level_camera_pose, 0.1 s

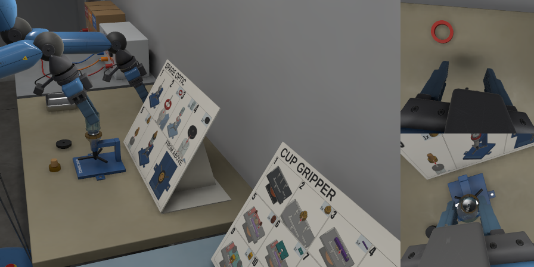R -291 541 1258, 41 91 11, 25 0 -97, 40. L -190 640 1674, 41 91 9, 22 0 -98, 64. Base. Camera 702, 1 42 91, 100 -2 0
R427635565541591511525500403040 L453660668541591509522500402064 B500500500

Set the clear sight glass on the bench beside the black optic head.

R427628565541591511525500403030
